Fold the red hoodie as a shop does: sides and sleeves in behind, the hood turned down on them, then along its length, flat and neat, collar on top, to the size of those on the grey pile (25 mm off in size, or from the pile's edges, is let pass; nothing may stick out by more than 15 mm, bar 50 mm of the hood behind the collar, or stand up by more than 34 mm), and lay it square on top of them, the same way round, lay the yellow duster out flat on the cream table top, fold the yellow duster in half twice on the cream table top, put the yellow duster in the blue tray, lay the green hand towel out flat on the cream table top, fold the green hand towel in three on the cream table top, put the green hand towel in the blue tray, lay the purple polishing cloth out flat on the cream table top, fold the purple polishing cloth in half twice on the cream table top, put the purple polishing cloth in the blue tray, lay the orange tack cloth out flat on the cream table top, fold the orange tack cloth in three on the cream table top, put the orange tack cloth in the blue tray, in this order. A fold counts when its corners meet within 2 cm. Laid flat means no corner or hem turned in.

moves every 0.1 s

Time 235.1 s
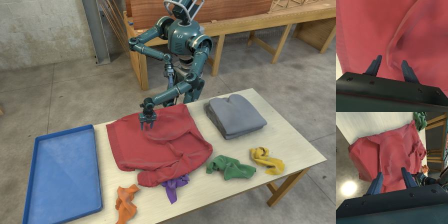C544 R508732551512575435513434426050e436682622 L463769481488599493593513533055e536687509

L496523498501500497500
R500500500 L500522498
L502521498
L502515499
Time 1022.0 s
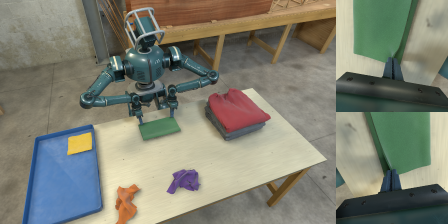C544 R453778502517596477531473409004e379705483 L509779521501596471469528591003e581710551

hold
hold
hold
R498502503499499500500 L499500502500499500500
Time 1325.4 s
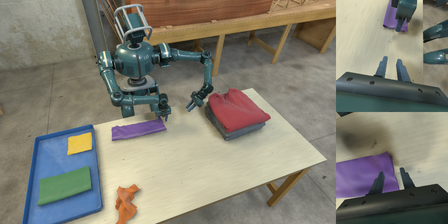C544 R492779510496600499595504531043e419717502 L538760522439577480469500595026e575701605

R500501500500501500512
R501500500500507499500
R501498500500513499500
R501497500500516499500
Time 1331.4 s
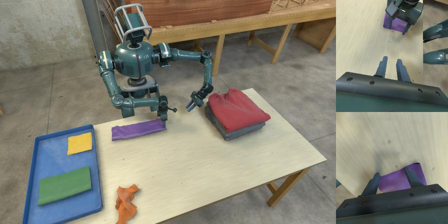C544 R494784510500600499512499401067e418728506 L538760522439577480469500595026e575700605

R501503499
R501503498501499500507
hold
R500503498500499500504
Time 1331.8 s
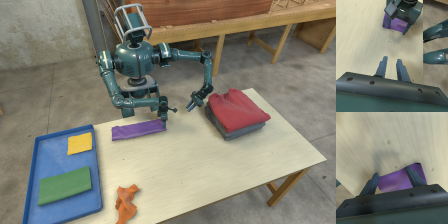C544 R494784509500600499513499401077e419727507 L538760522439577480469500595026e575700605

R500503498500498500500
R500503498500498500504
R501503497
R501503498500499500503
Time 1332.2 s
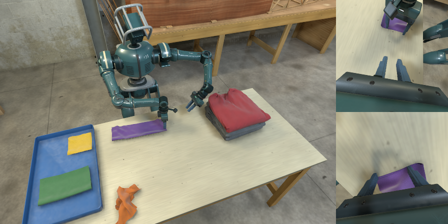C544 R494784508501600499515499401081e419727506 L538760522439577480469500595026e575700605

R500503498
R500503498500499500504
R500503497
R500503498500499501500
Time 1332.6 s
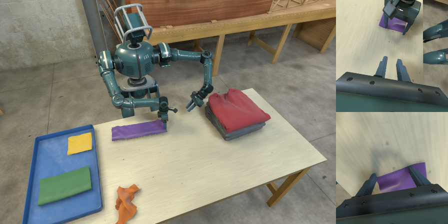C544 R495784508501600499517499401087e419727506 L538760522439577480469500595026e575700605

hold
hold
hold
R500501500500500500497
R499498500
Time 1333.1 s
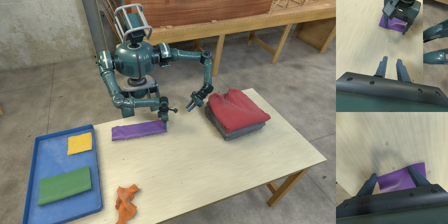C544 R495784507500600499517499401084e420727506 L538761522439577480469500595026e575700605

R499495500
R500493500500498500490
R500494500501492500480
R499495499501486500500
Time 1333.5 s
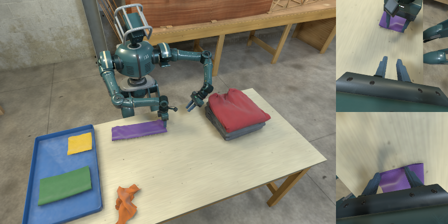C544 R494782507500600500525500403064e419725506 L538760522439577480469500595026e575700605

R499496499500484500500
R499496499500483500500
R499496499500483500500
R499496499501483500500
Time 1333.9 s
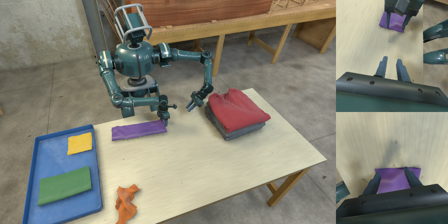C544 R494780507500600500549500413064e419723504 L538760522439577480469500595026e575700605

R499496500501483500500
R500496499500483500500
R500496499500483500500
R499496499500483500478
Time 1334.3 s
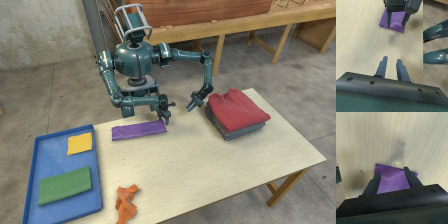C544 R494778507500600500571500429064e418721503 L538760522439577480469500595026e575700605

R498497499500483500500
R499499500501483500500
R499501500501484501500
R499501500500484501500
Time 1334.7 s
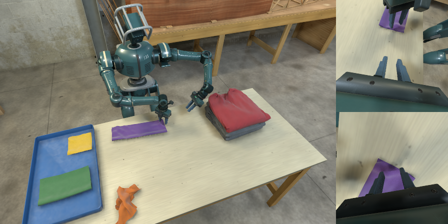C544 R493778506499600501586501450042e418719503 L538760522439577480469500595026e575700605

R499500500500483500500
R499500499500483500500
R499501499500483501500e500501500
R499501500500484501500
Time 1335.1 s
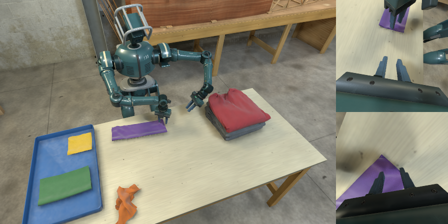C544 R492778506499600500596501471042e418718502 L538761522439577480469500595026e575701605

R499500500500484501500
R498500499500483501500
R499501500500483500500
R499500499500483500500
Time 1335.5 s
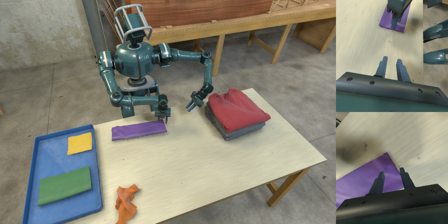C544 R492778506498600500600502500042e418717502 L538760522439577480469500595026e575701605

R499500499500483501500
R499501499500484501500
R499501499500484501500
R499500499500485500500
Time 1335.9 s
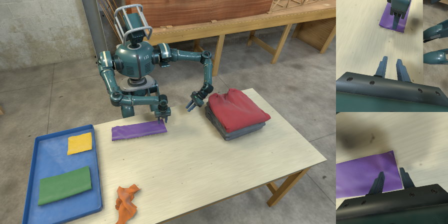C544 R491778505496600499597504525042e419716502 L538760522439577480469500595026e575701605

R500500500500491500500
hold
R500500500
R500500500500500500500
R497499499500501500505
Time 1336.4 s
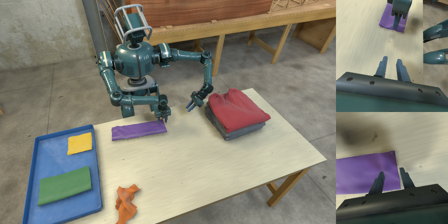C544 R491778505496600499595504530042e419716501 L538761522439577480469500595026e575701605

R481491495501507499500
R464483491501514498500
R457479490500516498500
R458480491501516498512
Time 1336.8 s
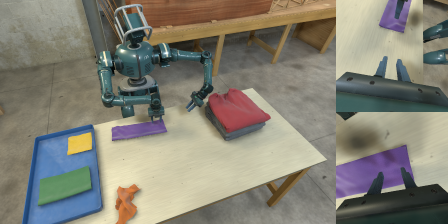C544 R478772502499600500599501514047e404714496 L538760522439577480469500595026e575701605

R463487493501517499500
R468496495500517500500
R472499495500516501500
R473499495501515501500
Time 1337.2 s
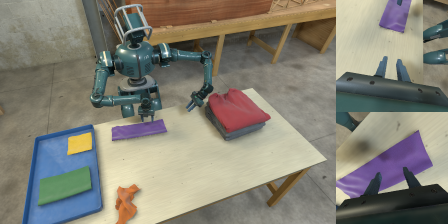C544 R464769499500600500599500489059e389713494 L538760522439577480469500595026e575701605

R473499495501515500500e473504503
R472500495500516500500
R472501494500515500500
R473501494500515501500
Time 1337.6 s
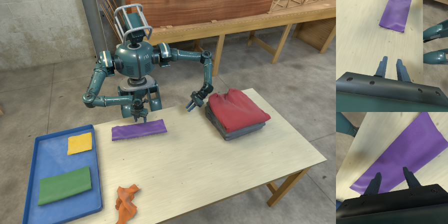C544 R451768497500600501594500466059e376714496 L538760522439577480469500595026e575700605

R473501494500516501500
R473501494500516500500
R473500494500515500500
R474499495500515500500
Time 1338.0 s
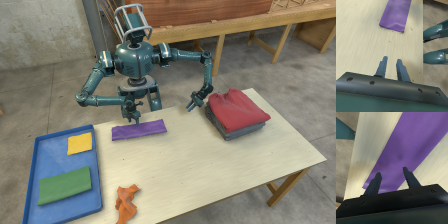C544 R439769494500600500583500444059e364713498 L538761522439577480469500595026e575701605

R474500495500515500500
R473501494500515501500
R473500494500515501500
R472500494500515500506
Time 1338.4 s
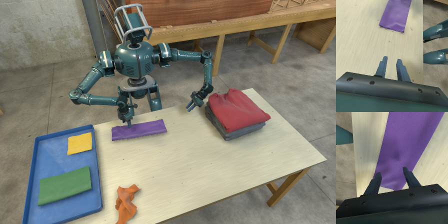C544 R427769491500600500567500426059e353712503 L538761522439577480469500595026e575701605

R470506493500513500500
R467512492500511500500
R466515492500510500497
R464515492500510500500
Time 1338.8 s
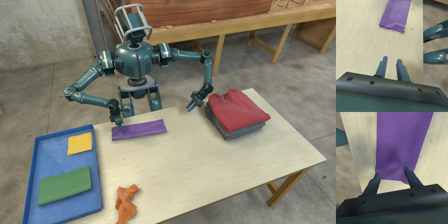C544 R413773488500600500553500415062e342711510 L538760522439577480469500595026e575701605

R465514492500511500500
R468513492500510500500
R481508494499506500500
hold
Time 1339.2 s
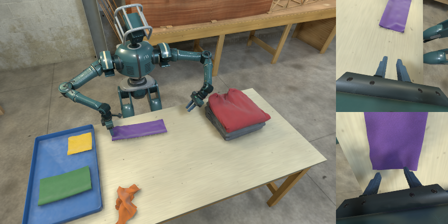C544 R400778484501600500541499409062e334710517 L538760522439577480469500595026e575701605

R500500500
hold
hold
R500503500
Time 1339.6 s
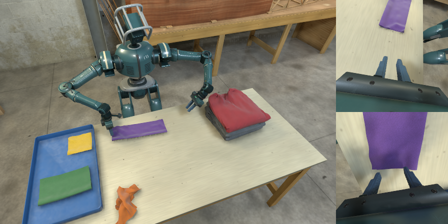C544 R400778484501600499540499409062e334710517 L538760522439577480469500595026e575701605

R500506500
R500508500
R500508501
R500508501
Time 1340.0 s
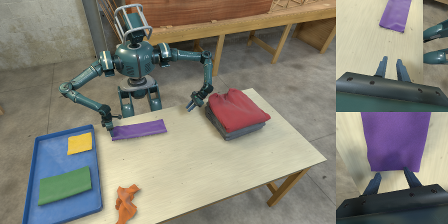C544 R400782484500600499541499409062e334711517 L538760522439577480469500595026e575701605

R499508500
R499506500
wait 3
R500500500
R500501500
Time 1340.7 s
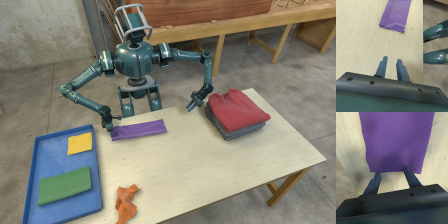C544 R400784484500600499541499409062e334712517 L538760522439577480469500595026e575701605

R500503500
R500504500
R500504500
hold
R500503500
hold
